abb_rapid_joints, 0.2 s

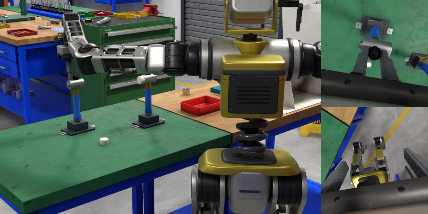R joints 119 35 -71 105 -54 115 -97, 316 -129 413, 0 0 -100, 0 -100 0, 110. L joints 65 78 -41 62 -107 109 20, 374 625 220, 0 0 -100, 65 -76 0, 24. Torso joints 403. Base. Camera -1504 145 689, 95 8 -30, 8 -100 -1
T_ROB_R: MoveAbsJ [119.3,35.5,-70.6,105.5,-53.8,115.4,-97.3], vmax, fine, tool0;
T_ROB_R: g_MoveTo 110.0;
T_ROB_L: MoveAbsJ [65.4,77.8,-41.1,62.3,-106.8,109.4,20.2], vmax, fine, tool0;
T_ROB_L: g_MoveTo 23.6;
Set_torso [403.5];
Set_base [0.0,0.0,0.0];

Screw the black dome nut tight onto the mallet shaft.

T_ROB_L: MoveAbsJ [66.0,78.0,-42.1,62.4,-106.4,109.1,-6.6], vmax, fine, tool0;
T_ROB_L: g_MoveTo 0.0;
